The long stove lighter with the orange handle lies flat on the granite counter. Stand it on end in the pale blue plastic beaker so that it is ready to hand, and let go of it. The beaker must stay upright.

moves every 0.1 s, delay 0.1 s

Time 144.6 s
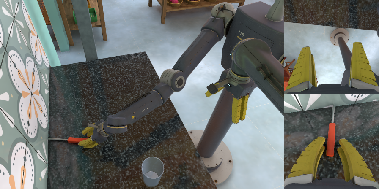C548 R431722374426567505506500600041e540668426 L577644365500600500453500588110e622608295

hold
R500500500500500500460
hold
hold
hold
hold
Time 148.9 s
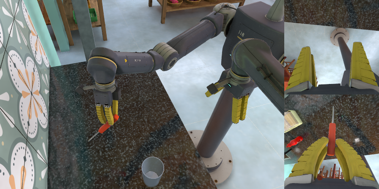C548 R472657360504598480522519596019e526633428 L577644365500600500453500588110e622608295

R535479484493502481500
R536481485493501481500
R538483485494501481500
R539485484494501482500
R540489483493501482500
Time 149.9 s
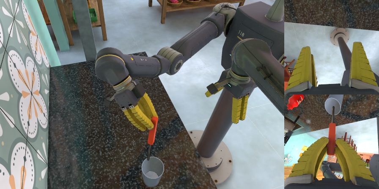C548 R510642344554574460538521590019e532637422 L577644365500600500453500588110e622608295

R508501496
hold
hold
hold
R499508499
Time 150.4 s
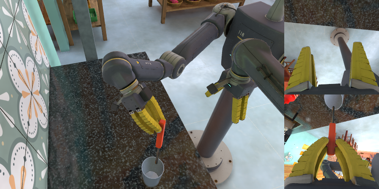C548 R515643341556573460538521590019e534640421 L577644365500600500453500588110e622608295

R499517498
R498528496500500502500
R497536494501500503500
R496542493501500503500
R496544494e508518498
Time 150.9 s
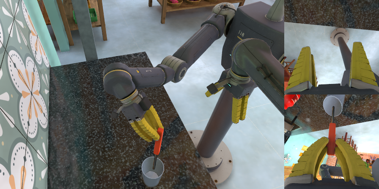C548 R514653340554574460538521590019e536645420 L577644365500600500453500588110e622608295

R496543496e507521500
R498541497498500502500
R501535501495500503500
R502528505492500503500
R501522506493500502500
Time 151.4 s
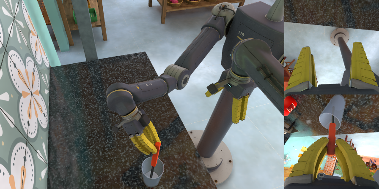C548 R513675338551574457537526589019e541657420 L577644365500600500453500588110e622608295

R501517504495500501500
R501512501497500501500
R501507500
R500503500
hold
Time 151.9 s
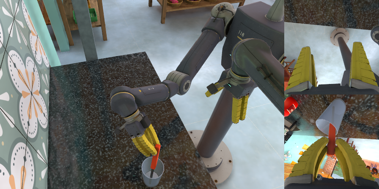C548 R514682340550572452536533587019e545668421 L577644365500600500453500588110e622608295

hold
hold
R500500500500500500540
R500500500500500500540
R500500500500500500540
R500500500500500500540
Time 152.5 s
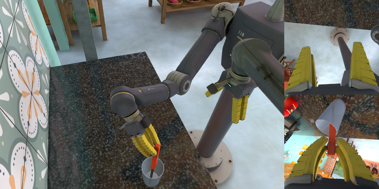C548 R513682340550572452536533587031e545668422 L577644365500600500453500588110e622608295

R500500500500500500528
hold
hold
hold
R499499500500500500510
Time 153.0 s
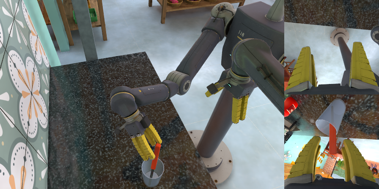C548 R513682340550572452536533587066e545668422 L577644365500600500453500588110e622608295

R497493503
R493486507
R488476512
R485468516
R483462518
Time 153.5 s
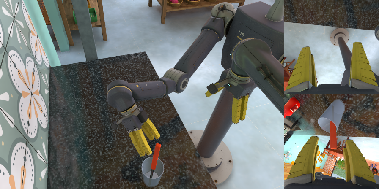C548 R510675343550572452536533587077e542666423 L577644365500600500453500588110e622608295

R483459517
R484460515
R487464513
R491471510
R494479506
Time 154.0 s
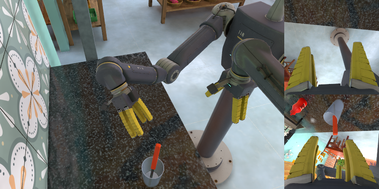C548 R503657350550572452536533587077e531656429 L577644365500600500453500588110e622608295

R497489502
hold
hold
hold
hold
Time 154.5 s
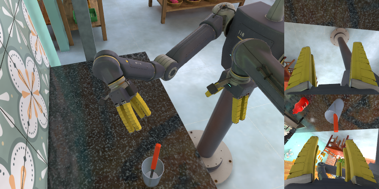C548 R501652352550572452536533587077e528651430 L577644365500600500453500588110e622608295

hold
hold
hold
hold
hold
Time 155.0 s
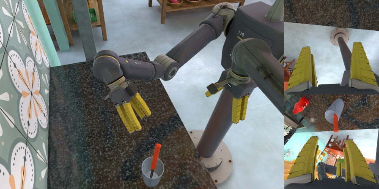C548 R501652352550572452536533587077e528651430 L577644365500600500453500588110e622608295

done
